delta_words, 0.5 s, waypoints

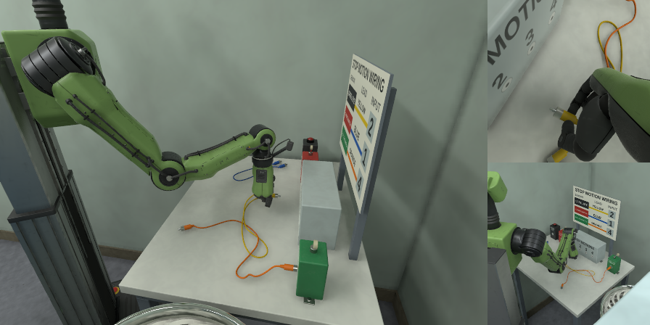R 79 507 748, 20 84 50, -21 54 -82, 3, tips 18 34 106, 18 57 108, 6 45 63, -10 43 56. Base. Camera 1406, -1 45 89, 100 2 0

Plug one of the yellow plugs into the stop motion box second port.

R tipaway 0 close 3t500507496i501492496m500500500r500500500 B500500499
